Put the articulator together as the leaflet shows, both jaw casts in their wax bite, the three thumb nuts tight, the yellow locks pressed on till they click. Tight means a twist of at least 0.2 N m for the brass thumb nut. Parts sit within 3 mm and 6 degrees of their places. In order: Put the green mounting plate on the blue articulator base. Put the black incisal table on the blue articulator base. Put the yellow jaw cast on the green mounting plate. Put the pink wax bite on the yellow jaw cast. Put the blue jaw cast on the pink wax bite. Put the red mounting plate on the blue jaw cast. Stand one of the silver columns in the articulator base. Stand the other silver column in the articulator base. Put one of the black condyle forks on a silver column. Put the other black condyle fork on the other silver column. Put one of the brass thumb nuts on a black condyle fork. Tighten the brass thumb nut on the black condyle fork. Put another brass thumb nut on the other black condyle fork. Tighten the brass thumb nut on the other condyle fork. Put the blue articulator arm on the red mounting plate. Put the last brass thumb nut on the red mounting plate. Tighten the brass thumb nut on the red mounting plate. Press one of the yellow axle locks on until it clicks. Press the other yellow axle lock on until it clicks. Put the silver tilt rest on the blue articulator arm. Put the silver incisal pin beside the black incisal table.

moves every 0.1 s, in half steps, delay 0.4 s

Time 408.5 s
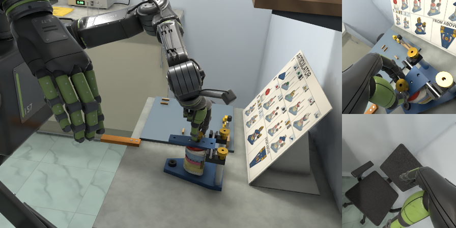C530 R466567363500600500573500431096t515488623i521606624m504606625r487607622l472604602e402555332 L525630451500600499459499409024t515473624i523434625m507435626r490460566l478461560e492565499

L500498504500570500500r500500497l500500498e497480549
L500498504500590500500i499504499r500499497l500500498
L500498504498598499500
L501498503498598499500t500488497i499505499m500506498r500499498l500499498e492498587
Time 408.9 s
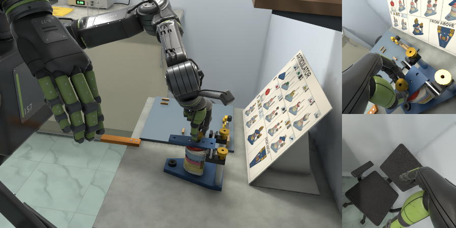C530 R466567363500600500573500431096t515488623i521606624m504606625r487607622l472604602e402555332 L525630451500600500453500412021t515472624i523435625m506436625r490460562l479460556e492564500

L501498503500596500500t500486496
L501500503500598500500t500485496i499506498m500507498r499499499
L500500504498598499500r499499499l500499499e486526586
L500498504498594499500t500486496
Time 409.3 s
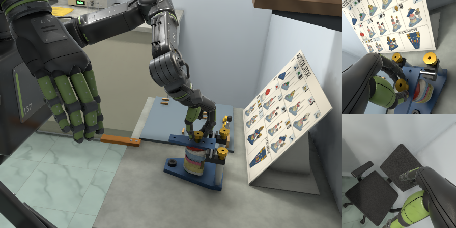C530 R466567363500600500573500431096t515488623i521606624m504606625r487607622l472604602e402555332 L525630451500600499410499457021t516472624i524436625m506436625r490459558l479461553e492562515

L501500503500586500500r500499499l500499499e486518553
L501500503498578499500
L501498503497574501500e495524529
L501498503499572502500
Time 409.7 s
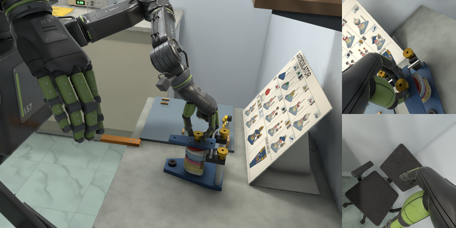C530 R466567363500600500573500431096t515488623i521606624m504606625r487607622l472604602e402555332 L525630451499600500405500530021t516472624i524436625m506437626r490458557l478459551e489565533

L499498502499574502500e514566507
L499498502497578501500e523594493
L499498502497584501500e526594473
L497498501499590502500
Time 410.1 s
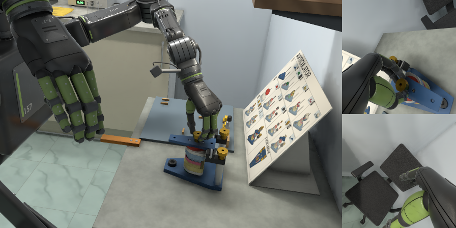C530 R466567363500600500573500431096t515488623i521606624m504606625r487607622l472604602e402555332 L525630451500600500440500580021t516472624i524435625m506437626r490458556l478458551e487569543

L497498501499594502500t498486496r500499500
L497498501500582500500
L497498501500562500500t498488497m500506498
L497498501500538500500t499495499i500503500m500503499
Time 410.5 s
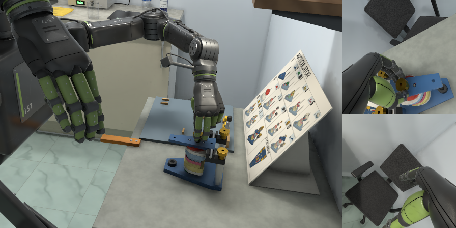C530 R466567363500600500573500431096t515488623i521606624m504606625r487607622l472604602e401555332 L525630451500600500495500600021t516472624i524435625m506437626r490458556l478458551e491586541

L497498501500520500500t501500500i500499500m500499500r500501500
L497498501500506500500t501502500i500497500m500497500
L497498501500496500500t500503500i500496500m500496500
L496498503500480500500i500497500
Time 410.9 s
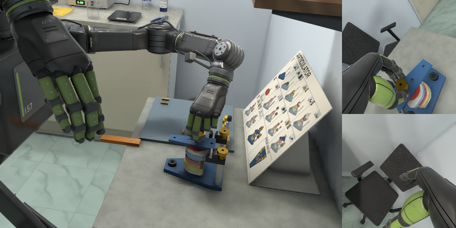C530 R466567363500600500573500431096t515488623i521606624m504606625r487607622l472604602e401555332 L525630451500600500553500585021t516472624i524435625m506436626r490457556l478458551e496591528

Re502502501 L498498504500464500500i500499500m500499500e493494534
L498498504500440500500m500497500r500500501l500501501
L499498502500418500500m500498500r500501502l501503503
L498498504499410502500t499500500r500502506l500501504e475474563
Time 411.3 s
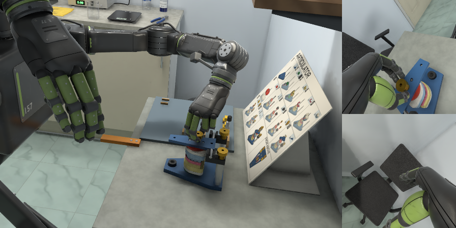C530 R466567363500600500573500431096t515488623i521606624m504606625r487607622l472604602e401555332 L525630451500600499558501581027t516475624i524432625m506434626r490458556l478458551e496591526

L498498504499412502500m500500499r500501504l500501503
L499498502500416500500r500500503l501500505
L500496500498418499500r500500502
L497498501500420500500r500500502l501500504
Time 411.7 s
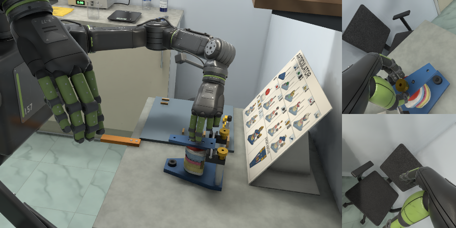C530 R466567363500600500573500431096t515488623i521606624m504606625r487607622l472604602e401556332 L525630451500600500518500598030t516476624i524431625m506430626r490458557l478460552e493590537

L497498501500416500500r500500502l500500502e507494486
L498498499500412500500r500500502
L500498500500408500500r500500502
L499498502500406500500
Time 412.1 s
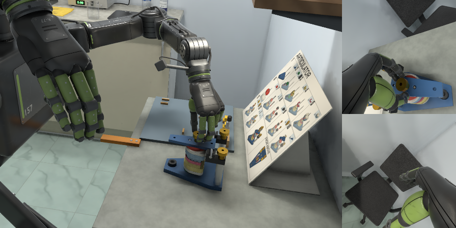C530 R466566363500600500573500431096t515488623i521606624m504606625r487607622l472604602e402556333 L525630451500600500455500590030t515476624i524431625m506430625r490459562l479461557e489582544

L497498501500404500500r500500501
L497498501500402500500e519474414
L497498501502402501500e514472409
L497498501502402501500e506466403
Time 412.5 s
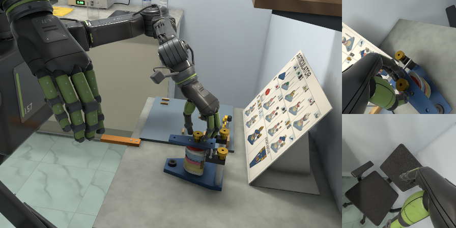C530 R466567363500600500573500431096t515488623i521606624m504606625r487607622l472604602e402556332 L525630451499600499410500544030t515476624i524431625m506430625r490459565l479461559e491579539

L496498503502402501500e493446402
L496496503502404501500e484442402
L497494501502422501500
L497496501500444500500t500496500i500503500m500503500e494494451
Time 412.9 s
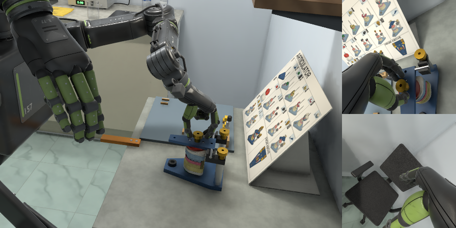C530 R466567363500600500573500431096t515488623i521606624m504606625r487607622l472604602e402555332 L525630451500600498404499472030t515476624i524431625m506430625r490459566l479461559e495575522

L498500504499464502500t500495500i500505500m500504500
L498498504499482502500t500495500m500504500
L498498504500494500500t500501500i500504500m500504500
Lt500496499i499501500m500501500
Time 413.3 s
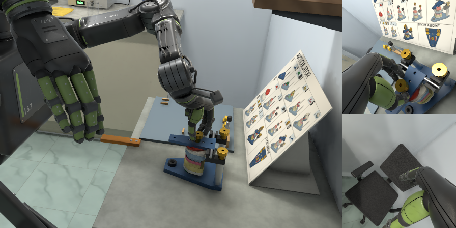C530 R466567362500600500573500431096t515488623i521606624m504606625r487607622l472604602e402555332 L525629451501600499443500418030t515476624i524431625m506430625r490459566l479461559e493566503

Lt501490498i499503499m500502499r500500498l500500498
Lt501484496i499505498m500504498r500500497
Li499506498m500505498l501500497
Lt501486496i499508498m500506498r500500497
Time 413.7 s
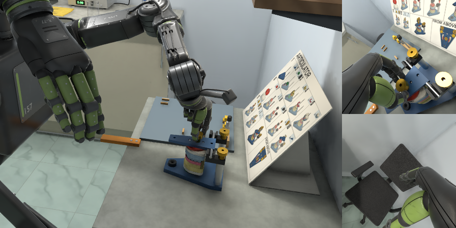C530 R466567363500600500573500431096t515488623i521606624m504606625r487607622l472604602e402555332 L525629451500600499459499409023t515473625i524435626m506435625r490459566l479461559e493566499

L498498504500512500500r500500497l501499498e496490503
L498500504500530500500l500500498
L498498504500558500500m500506498r500500497l500500498
L498498504500582500500
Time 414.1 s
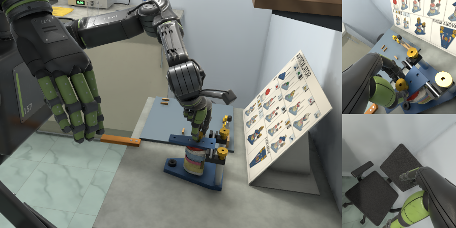C530 R466567363500600500573500431096t515488623i521606624m504606625r487607622l472604602e402555332 L525630451500600499459500409021t515471624i524435625m506435625r490459563l479461557e493566499

L500500504500594500500r500499497l500499498e496488575
L500500504500598500500
L501500503500598500500e491502589
L501500503498598499500r499499499l500499498
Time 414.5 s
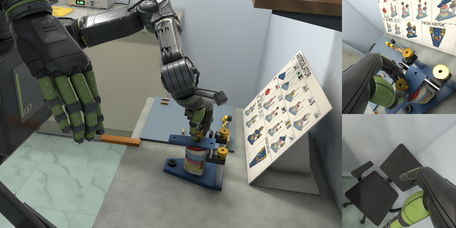C530 R466567362500600500573500431096t515488623i521606624m504606625r487607622l472604602e402555332 L525630451500600500438500422021t516471624i524435625m506435625r491460560l479460554e492563504

L501500503498598499500
L501500503500598500500e485526579
L501500503500592500500r500499499e484520563
L499500502497582501500e487516547
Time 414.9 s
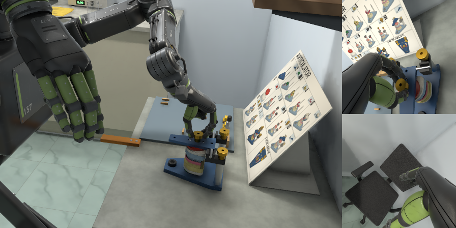C530 R466567363500600500573500431096t515488623i521606624m504606625r487607622l472604602e402555332 L525630451499600500401499484021t516471624i524436625m506436625r491459557l479459552e491562522

L499500502497578501500
L499500502497576501500
L500500500498574499500
L500500500500576500500e520580496
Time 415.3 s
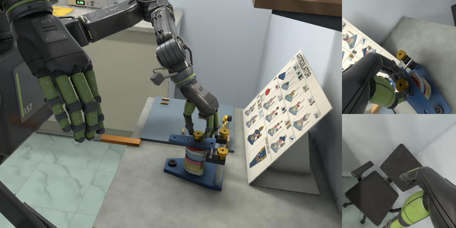C530 R466567363500600500573500431096t515488623i521606624m504606625r487607622l472604602e402556332 L525630451500600500416500554021t516471624i524436625m506436625r490458556l478459551e488567538

L498500499500582500500e524598482
L497500501499588502500e524576463
L497500501499594502500t498485496m500504498
L498500499499590502500
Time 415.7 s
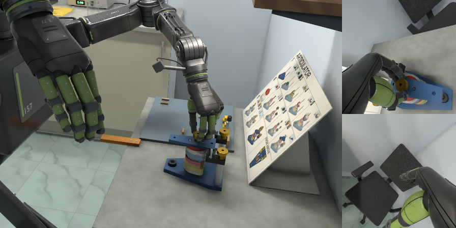C530 R466567363500600500573500431096t515488623i521606624m504606625r487607622l472604602e402555332 L525630451500600499459500591021t516471624i524436625m506436625r490457556l478459551e488574544

L496498500500570500500
L496498500500548500500t498491498i499505499m500502500
L496498500500528500500t499499500i500501500m500501500
L496498500500512500500t498502500i500498500m500498500
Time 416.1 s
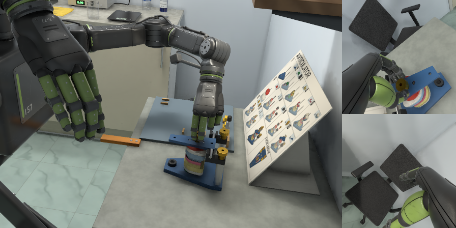C530 R466566363500600500573500431096t515488623i521606624m504606625r487607622l472604602e402556332 L525630451500600500523500597021t517471624i524435625m506436625r490457556l478459551e493589536

L497498501500500500500t498504500i500496500m500496500
L499500502500488500500i500496500
L499500502500472500500
L499498502502450501500e488492543
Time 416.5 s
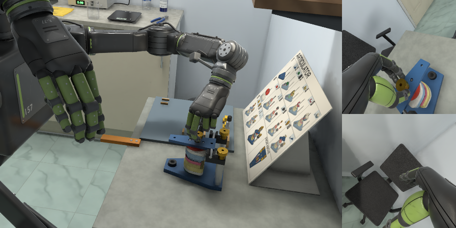C530 R466567363500600500573500431096t515488623i521606624m504606625r487607622l472604602e402556332 L525630451500600499558501581022t519472625i524435626m506436625r490457556l478459551e496591526

L498498504502422501500t499500500r500501502l500501501
L498498504500406500500t498500500m500499500r500502506l500502505e473472571
L498498504498408499500r500500505l500501504
L498496504498416499500r500501503l501502503
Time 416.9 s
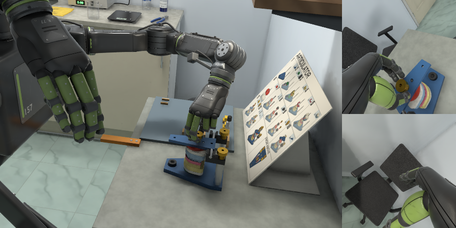C530 R466567363500600500573500431096t515488623i521606624m504606625r487607622l472604602e402556332 L525630451500600499550501586029t517476625i524431626m506432625r490457556l478459551e495592529

L498496499498430499500r500500502l501501504e487460518
L498498499500446500500r500500502
L499498502500464500500r500500502l500499503
L499500502500480500500r500500502l500500501
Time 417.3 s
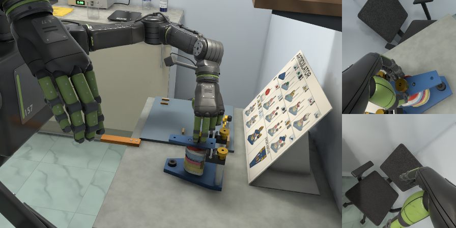C530 R466567363500600500573500431096t515488623i521606624m504606625r487607622l472604602e402556333 L525630451499600500489500599030t516476625i524431626m506431625r490459561l478460555e490586542

Lr500500502l500500501
Lr500500502
hold
Lr500501501
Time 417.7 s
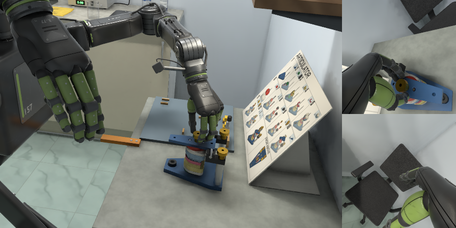C530 R466567363500600500573500431096t515488623i521606624m504606625r487607622l472604602e402556332 L525630451500600499449501586030t516476625i524431626m506431625r490459563l479461558e488580544

Lt499495500i500505500m500503500
L496496503t499494500i500506500m500510500
Lt500494500i500506500m500504501
L497496501t500500499i500501499m500502500
Lt501487496i499507498m500504497r500500499l500500499
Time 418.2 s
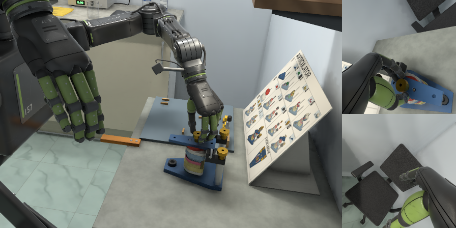C530 R466567363500600500573500431096t515488623i521606624m504606625r487607622l472604602e402556332 L525630451500600499446500584030t516476625i524431626m506431625r490460566l479461559e488579544

Lt503474491i498513496m500511495r500500497l501499498
Lt504463484i497519493m500517492l501500497
L497496501500512500500t504469488i498515495m500514494r500500497l501499497
L497496501500526500500t503475491i498513496m499511495r500500497
L497496501499532502500r500500497l500500498
L497496501499534502500t501471489i497515494m499513494r500500497l500500498
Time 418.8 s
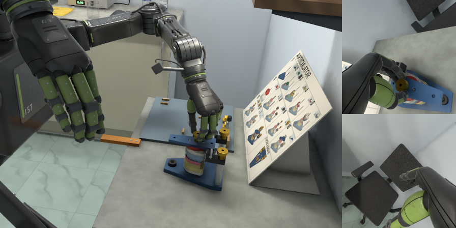C530 R466567363500600500573500431096t515488623i521606624m504606625r487607622l472604602e402556332 L525630451500600499446500584020t515471624i524436625m506436625r490460565l479461558e488579544

L496496500500536500500t501468487i497518494m500514494r500500497l500500498
L495496502498536499500t500465484i497520492m500515493l500499498
L495496502498534499500m500514493r500499498l500499498
L496496500500534500500t498466485i498521492e507506486
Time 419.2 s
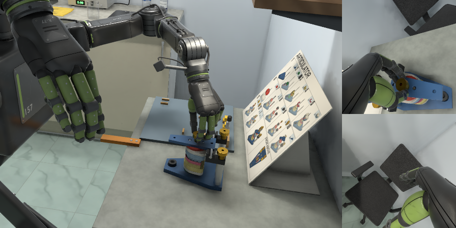C530 R466567363500600500573500431096t515488623i521606624m504606625r487607622l472604602e402556332 L525630451499600499460500592020t517471624i524436626m506437625r490460561l479460555e489581544

L494496499500536500500t497467485l500499499
L493496501500536500500t496467485r499499499l500499499
L493496501500536500500
L493496501500534500500t495467485r500499499
